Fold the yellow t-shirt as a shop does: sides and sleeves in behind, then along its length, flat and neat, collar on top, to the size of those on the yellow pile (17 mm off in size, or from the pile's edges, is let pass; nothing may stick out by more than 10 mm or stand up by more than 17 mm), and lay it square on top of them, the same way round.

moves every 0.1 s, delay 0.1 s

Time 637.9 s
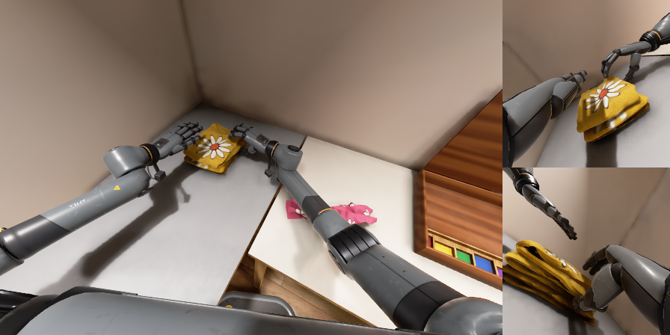C551 R484633387433561543449421533057t516510624i527583625m506584625r484583621e555609280 L443627366524589538460545420028t558397574i533357597m506347601r478355597e379581252

R499498500r500499500
R499497500t501505500i500498500m500499500r500495500
R500498500501500501500t500502500m500498500r500498500
R500498500t500503500m500499500r500496500
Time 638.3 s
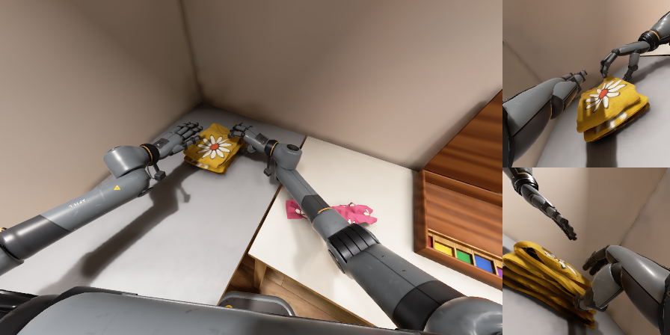C551 R484632387433561543449420533054t517512624i527583625m506583625r484581621e555609280 L443627366524589538460545420028t558397574i533357597m506347601r478355597e379581252

R499498500t500505500i500497500m500497500r500496500
Rt501500500i500499500m500499500r500498500
R500499500500500501500t500504500i500497500m500498500r500497500
R500499500t500501500m500498500r500500499
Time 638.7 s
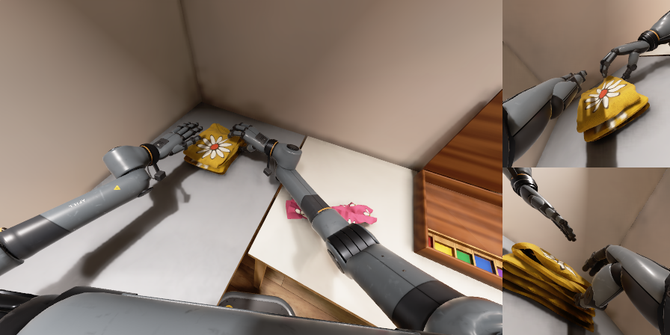C551 R484632387432560543450420532049t517515624i527580625m506581625r485578621e554609280 L443627366524589538460545420028t558397574i533357597m506347601r478355597e379581252

R500499500501500501500i500499500m500499500r500497500
Rt500505499i500497499m500497499r500497500
Rt500506499i500496499
Rt500506500i500496500r500498500
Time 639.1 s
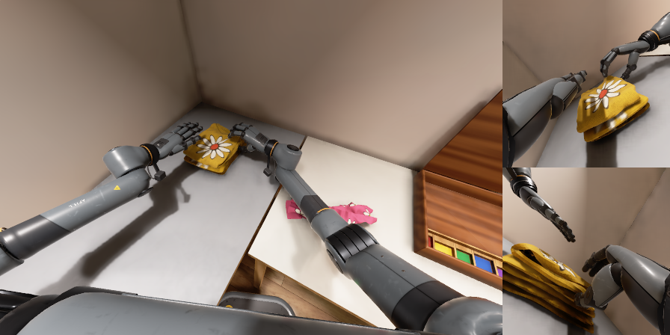C551 R484631387431558544451419531043t517518623i526577624m506579624r485575621e554609280 L443627366524589538460545420028t558397574i533357597m506347601r478355597e379581252

Rt500504500m500498500r500498500
Rt500504500i500498500m500498500r500498500
R500500499t500504499i500497499m500497500r500497500
Rm500497500r500497500
Rt500503500i500498500
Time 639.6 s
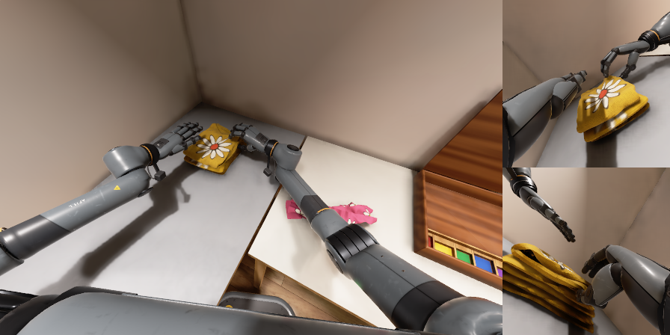C551 R484631387431558544451419531034t517524623i526573624m506576624r485572621e554609280 L443627366524589538460545420028t558397574i533357597m506347601r478355597e379581252

R500500500i500498500m500498500r500498500
Rt500498501i500501501m500499501r500501500
R500501500m500501501r500499500
R501502499t500503500i500499500m500499500r500499500
R502503499t500501500i500496500m500495500r500498500
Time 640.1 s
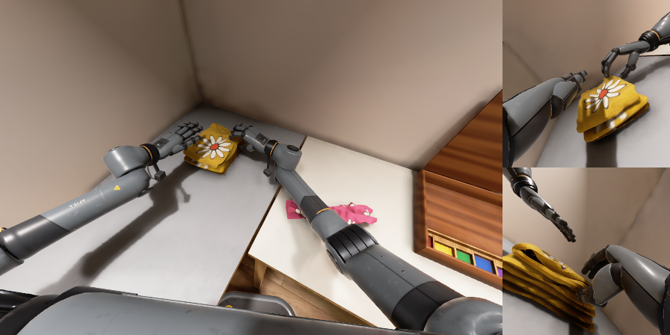C551 R484631387431558544451419531031t517525623i526572624m506573625r485570621e554609280 L443627366524589538460545420028t558397574i533357597m506347601r478355597e379581252

R502504499t500502500r500497500
R502503499i500497500m500495500r500497500
R502503499t500501501i500496500m500495500r500495500
R502503499t500501501i500496500m500495500
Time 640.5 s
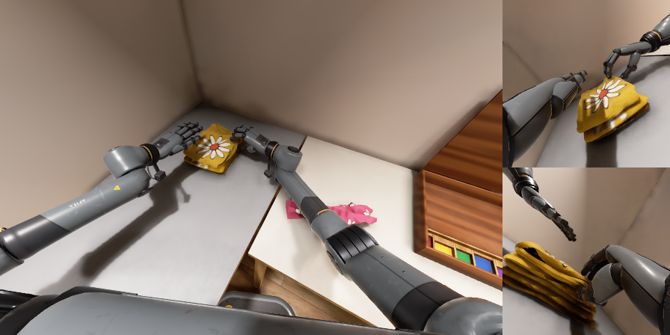C551 R484633386431558544451419531023t517529623i525569624m506569625r486567621e554609279 L443627366524589538460545420028t558397574i533357597m506347601r478355597e379581252

R501503499i500496500m500496500
Rt500498500i500501500m500499500r500498500
Rt500502499i500498499m500498499r500496500
Rt500504499i500497499
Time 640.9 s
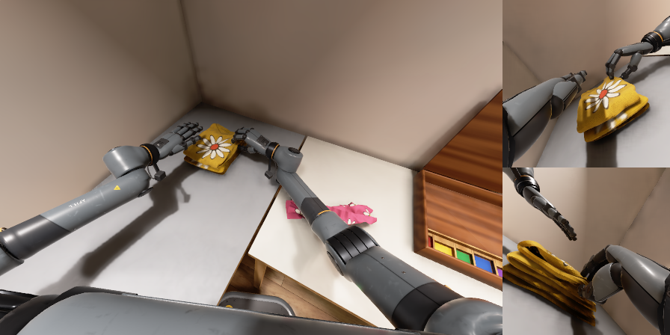C551 R485634386432558544451419531015t517533623i525565624m506564625r486563621e554609279 L443627366524589538460545420028t558397574i533357597m506347601r478355597e379581252

R500500500
R500500500i500498500
hold
Rm500499500
Rt500501500i500499500r500499500
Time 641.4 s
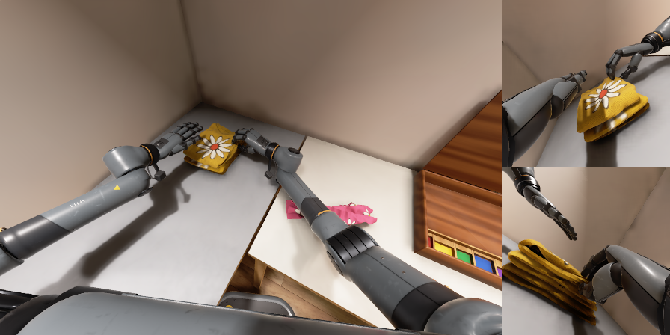C551 R485634386432558544451419531009t517536622i525562624m506562624r486559621e554609279 L443627366524589538460545420028t558397574i533357597m506347601r478355597e379581252

hold
Rt500502500m500499500
Ri500499500r500499500
Rm500498500
Ri500498500r500499500
Rt500502500r500499500
Rm500498500r500499500
Ri500498500r500499500
Rt500503499m500498500r500498500
Ri500498500
Rm500498499r500498500
Ri500498499
hold
R500500501500499500500
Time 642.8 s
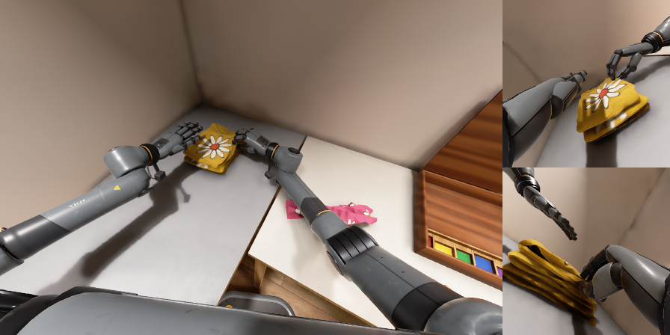C551 R485634386432558544451419531004t518539622i525559624m506559624r487555621e554609279 L443627366524589538460545420028t558397574i533357597m506347601r478355597e379581252

R500500502t500503499
R499499503500499500500
R499499502500499500500
R499499502500498500500
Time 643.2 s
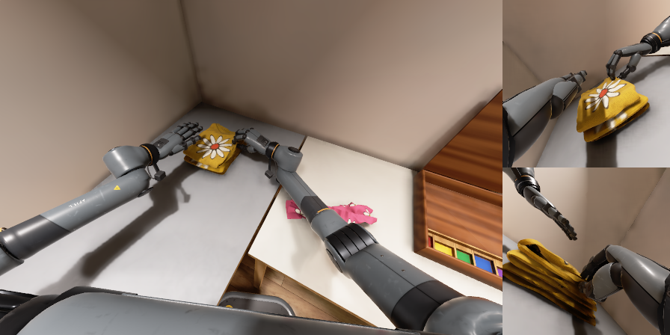C551 R485634387431558543450419531003t518539622i525559624m506559624r487554621e553608280 L443627366524589538460545420028t558397574i533357597m506347601r478355597e379581252

R500500502
R500500502500499500500
R500501502500499500500
R499499502
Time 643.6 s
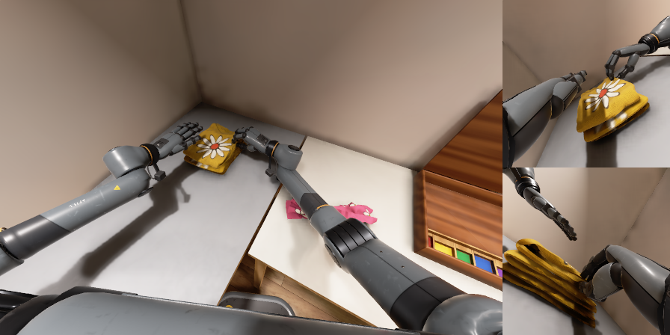C551 R484634388430558541450419530003t518539622i525559624m506559624r487554621e553607282 L443627366524589538460545420028t558397574i533357597m506347601r478355597e379581252

R499499503500498500500
hold
R499500502500499500500
R499499502500499500500
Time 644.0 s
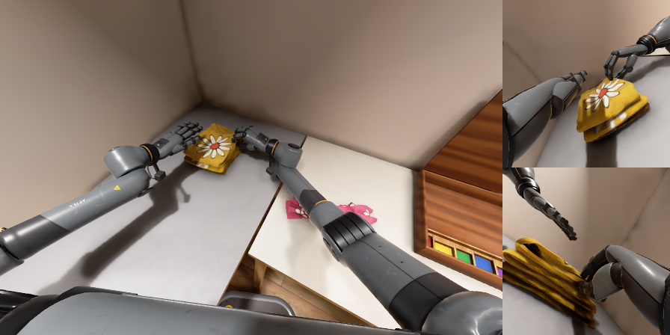C551 R484634389429558540449419528003t518539622i525559624m506559624r487554621e552604285 L443627366524589538460545420028t558397574i533357597m506347601r478355597e379581252

R499499502500499500500
hold
hold
hold
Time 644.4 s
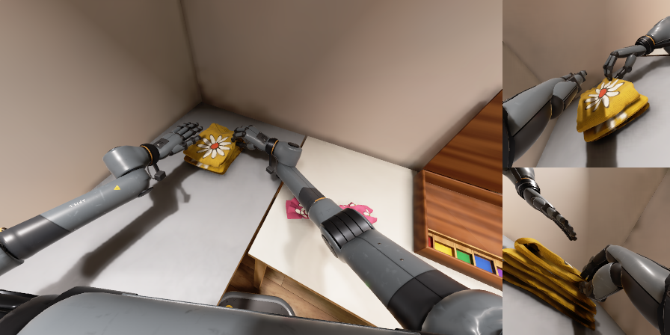C551 R484633389429558539449419528003t518539622i525559624m506559624r487554621e551603286 L443627366524589538460545420028t558397574i533357597m506347601r478355597e379581252

L507502510501499503500e505507511
L513505521501497505500e512517520
L515506525501497506500e517522523
L515506524502497506500e518522521
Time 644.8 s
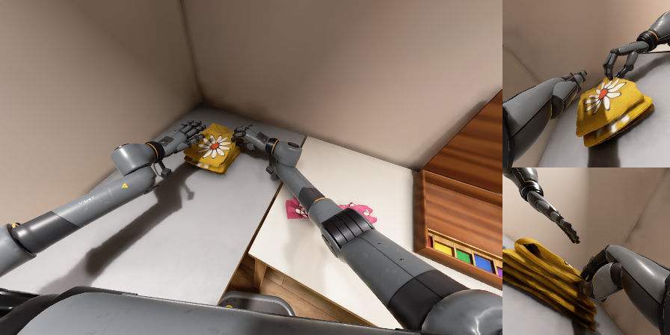C551 R484633389429558539449419528003t518539622i525559624m506559624r487554621e551603286 L445628371520590539460544419028t558397574i533357597m506347601r478355597e381585257

L514506522502497506500e518520520
L513506520502497506500e519518519
L512505519502498505500e518515517
L511506517501498504500e517513515
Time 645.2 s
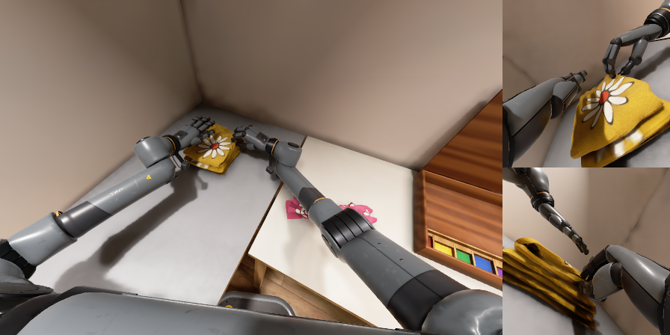C551 R484634389429558539449419528003t518539622i525559624m506559624r487554621e551603286 L451631380510590541460542418028t558397574i533357597m506347601r478355597e389593265

L509507514501498504500
L507506512501499503500
L505506508501499502500
L503506505
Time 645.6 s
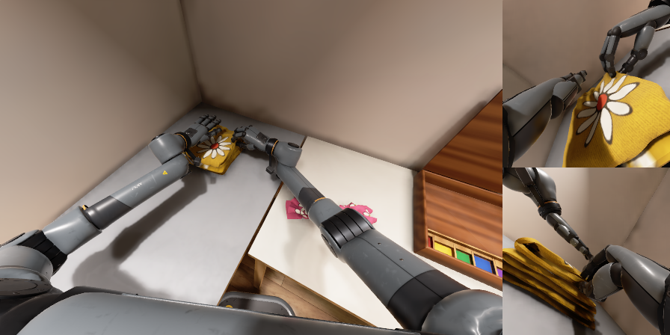C551 R484634389429558539449419528003t518539622i525559624m506559624r487554621e551603286 L454634387504590543460541418028t558397574i533357597m506347601r478355597e395598271

L502508502
L500508501
L500509500
L500509500
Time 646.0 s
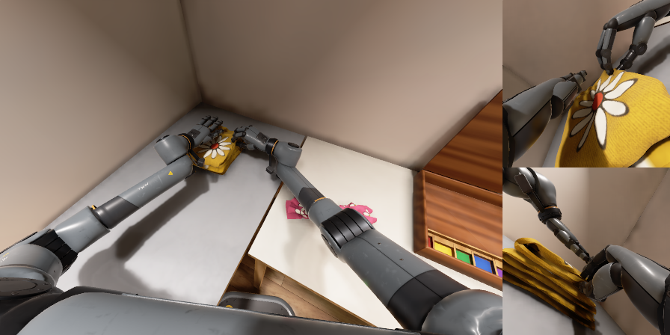C551 R484634389429558539449419528003t518539622i525559624m506559624r487554621e551603286 L455637389503590543460541418028t558397574i533357597m506347601r478355597e398600272

L500509500
L500509500
L500509500
L499509500
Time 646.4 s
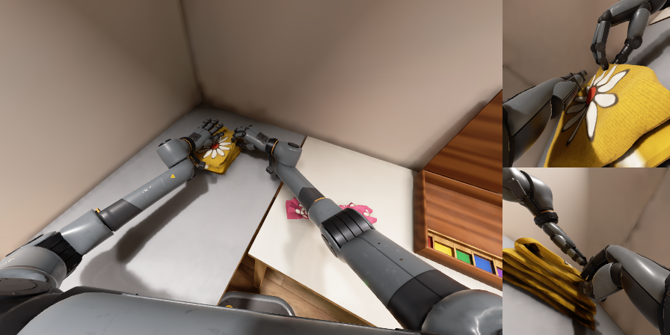C551 R484634389429558539449419528003t518539622i525559624m506559624r487554621e551603286 L455641389503590543460541418028t558397574i533357597m506347601r478355597e399602271

L499509500501500500500
L500508500
L500508500
L500507500
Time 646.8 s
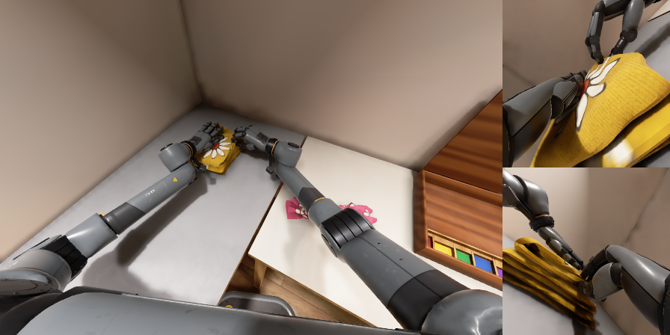C551 R484634389429558539449419528003t518539622i525559624m506559624r487554621e551603286 L455645389503590544460541418028t558397574i533357597m506347601r478355597e401604270

L500506500
L499505500
L499504500
L500503500500500499500
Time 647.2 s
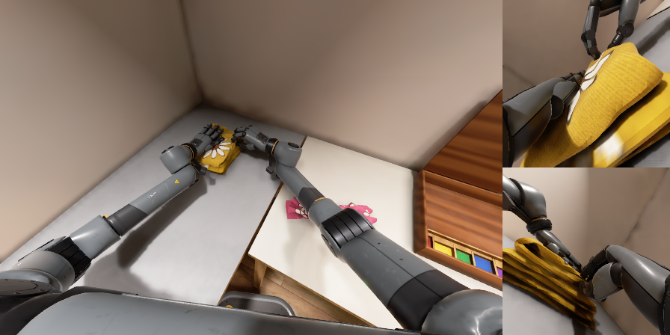C551 R484634389429558539449419528003t518539622i525559624m506559624r487554621e551603286 L455648389503590544460541418028t558397574i533357597m506347601r478355597e402605270

L500502501500501498500
L499502501499501497500
L498502501499501497500
L498502501499502496500
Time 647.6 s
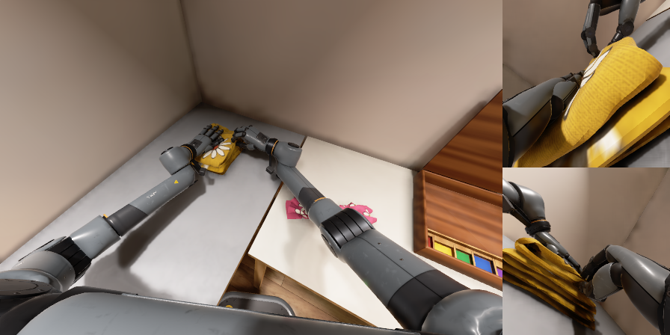C551 R484634389429558539449419528003t518539622i525559624m506559624r487554621e551603286 L455649389506590543460542419028t558397574i533357597m506347601r478355597e402605270

L498502501498502496500
L498501501498502496500
L498501501498502496500
L498501501499502496500t499500500
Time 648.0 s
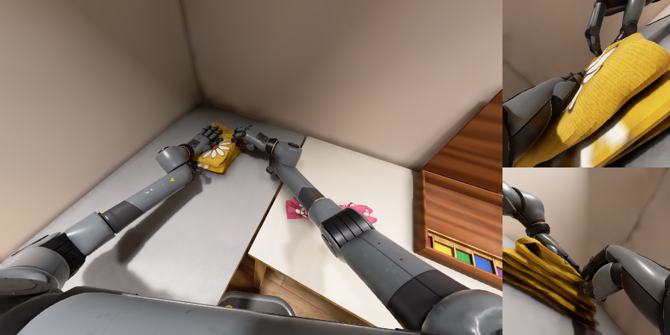C551 R484634389429558539449419528003t518539622i525559624m506559624r487554621e551603286 L454650389512590541460542419028t558397574i533357597m506347601r478355597e400602272

L498502501499502496500
L498502500498502496500
L498501501498502496500
L498501501499501497500t501500500
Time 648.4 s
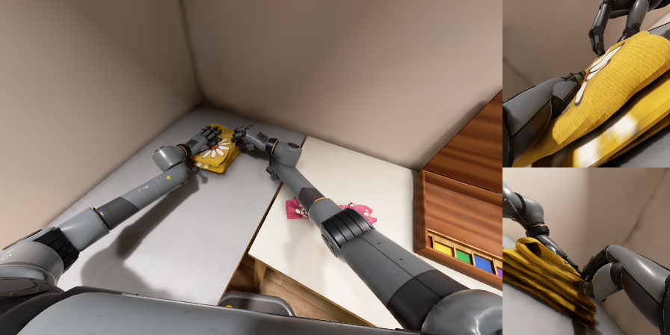C551 R484634389429558539449419528003t518539622i525559624m506559624r487554621e551603286 L454651389519590539460543419028t557397574i533357597m506347601r478355596e398599273

L498501501500501498500r500501501
L499502500499501498500
L500502500499501498500
hold
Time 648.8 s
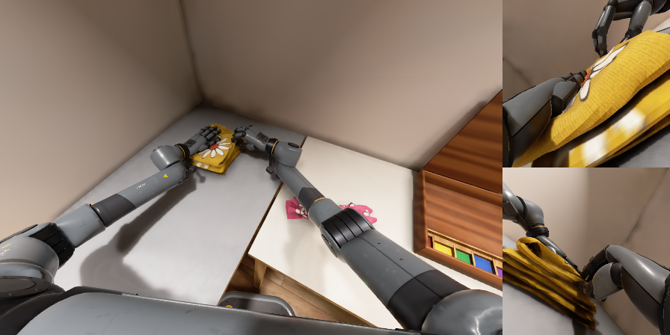C551 R484634389429558539449419528003t518539622i525559624m506559624r487554621e551603286 L453651390523590537460544419028t559397574i533357597m506347601r478356597e396597275

L499502501500500499500
L499502501500500498500t499499500
hold
hold
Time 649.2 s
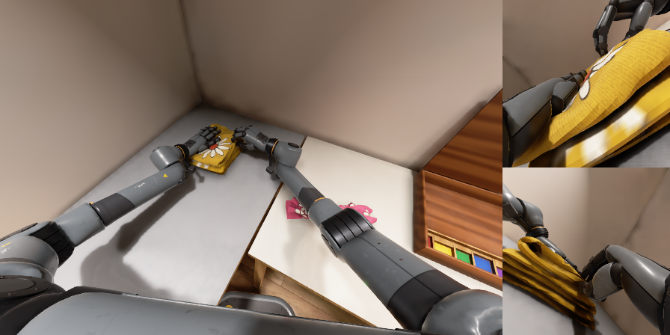C551 R484634389429558539449419528003t518539622i525559624m506559624r487554621e551603286 L453651390525589538461545420028t559397574i533357597m506347601r478356597e396597275

Lt496498500
Lt494498500
Lm500500501
Lt499500500r500501501
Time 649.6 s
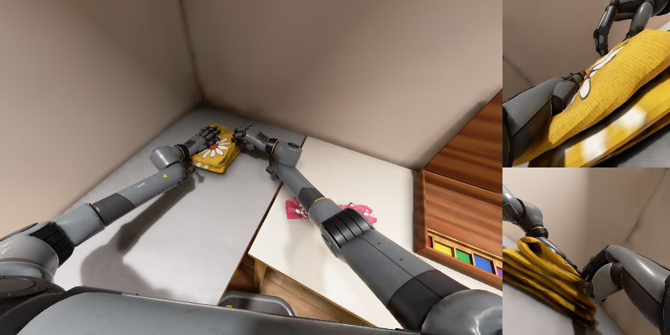C551 R484634389429558539449419528003t518539622i525559624m506559624r487554621e551603286 L453651390525589538461545420027t556396574i533357597m506347601r478356597e396597275

Lt503501500
Lt503501500
hold
Lt502501500m500501500
Lm500501500
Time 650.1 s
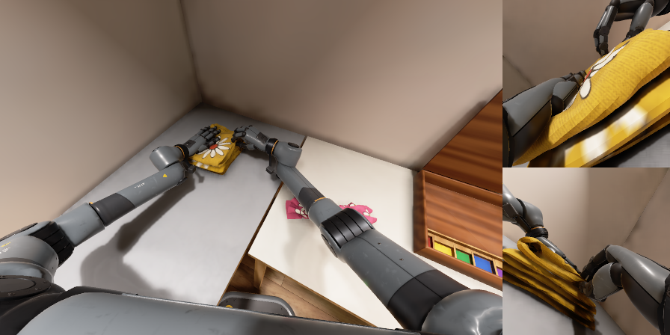C551 R484634389429558539449419528003t518539622i525559624m506559624r487554621e551603286 L453651390525589537461545420028t557396574i533357597m506347601r478356597e396597275

R501500500 Lt501501501m500500499
R502501499 Lm500500499r500501501
R503501498 L499502500m500500498
R502501498 Lm500500498
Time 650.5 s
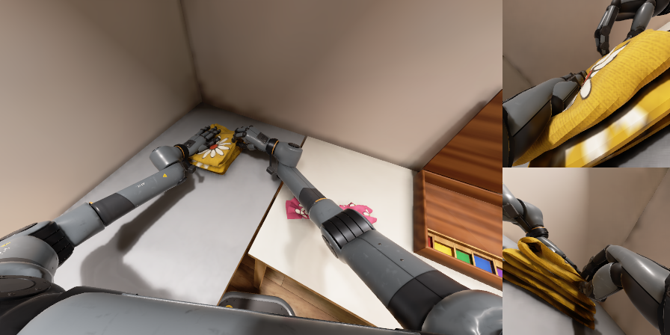C551 R484634389429558539449419528003t518539622i525559624m506559624r487554621e551603286 L453651390526589538461545420028t559397574i533357597m506349604r478356597e396597275

R502501499 Lm500500497r500500501
R502501499 Lm500500496
Lt500499499m500497492
Ri500498500
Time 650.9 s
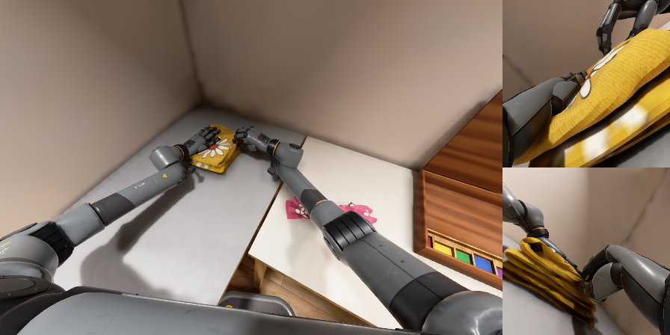C551 R485634388429558539449419528003t518539622i525559624m506559624r487554621e552604285 L453652390525589538461545420028t559398575i533357597m506349601r478355597e396597275

R501500500 Lt499499499m500496495r500500501
R501499500 Lm500497498r500501501
R500498500t500502500m500499500 Lm500502505
R499498501t500499501i500499500m500500501r500503500 Lm500503506
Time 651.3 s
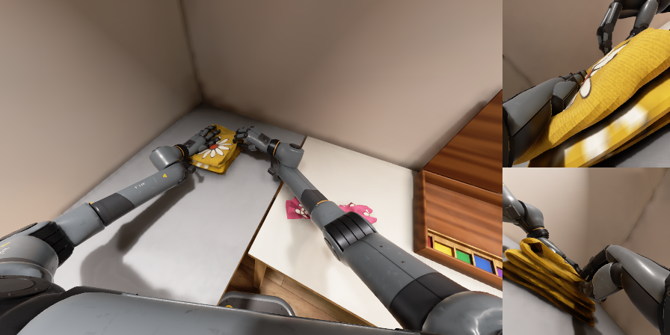C551 R485634388429558539449419528003t517539622i525559624m506559624r487554621e552604285 L453652390525589537461545420029t559397573i533357596m506344595r478356598e396597275

R499497501t499491501i500505500m500505500r499509500 Lt499500501m500503506r500501500
R499496501t499490501i501506500m500506500
R499496501m500505500r499507500
R498497501t500491500i501508500m500508500r499509500 L501502500499501499500r500500499
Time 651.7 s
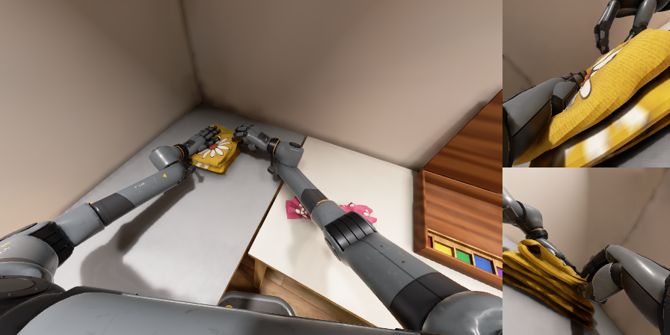C551 R485632389429558539449419528016t517531624i525563624m506563624r486562621e553604285 L453651390525589538461545420028t558397574i533357597m506346601r478357599e396597275

R498497501t500496500i500504500m500504500r500505500 Lt500500499r500500498
Rt500492500i501508500m500508500r499509500 Lt500500499r500500498
R500499500t500497500i500503500m500503500r500503500 Lt499500500m500501500r500500497
Rt500492500i501507500m500507500r499507500 Lr500499496
